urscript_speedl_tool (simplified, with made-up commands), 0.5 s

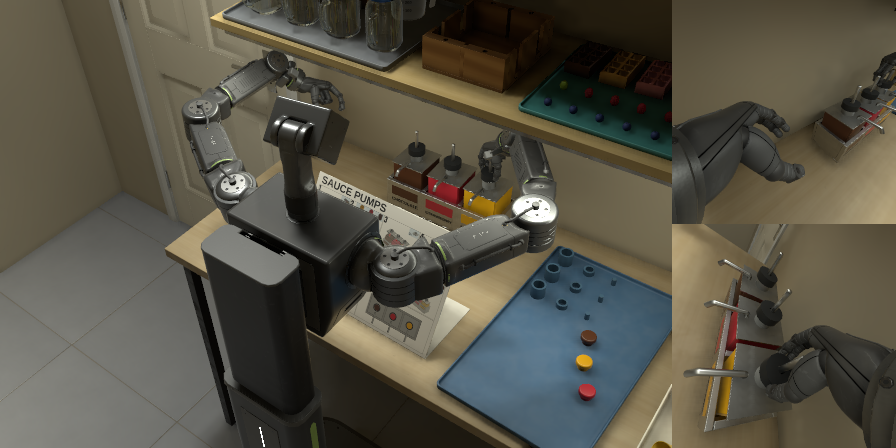R 319 1191 1522, 1 100 -2, -34 2 94, 40, tips 12 14 105, 20 66 106, 6 67 105, -8 34 54, -17 33 49. L -82 1148 1778, 39 76 -51, -80 0 -60, 49, tips 13 -8 104, 20 -70 106, 5 -70 106, -8 -34 55, -18 -33 50. Base. Camera 1391, -4 66 75, 100 6 0

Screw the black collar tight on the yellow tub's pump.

right: speedl(in_tool([-0.001, -0.003, 0.002, -0.01, 0.01, 1.60]), a=5)
right: rq_move(178)
right: set_thumb([0.000, 0.003, -0.002])
right: set_index([0.000, -0.003, -0.002])
right: set_middle([0.000, 0.000, 0.000])
right: set_ring([0.000, 0.000, -0.006])
right: set_little([0.000, 0.000, -0.006])
left: speedl(in_tool([0.000, 0.000, 0.000, 0.00, 0.00, 0.00]), a=5)
left: rq_move(101)
left: set_thumb([0.000, 0.000, 0.000])
left: set_index([0.000, 0.000, 0.000])
left: set_middle([0.000, 0.000, 0.000])
left: set_ring([0.000, 0.000, 0.000])
left: set_little([0.000, 0.000, 0.000])
set_base([0.000, 0.000, 0.000])
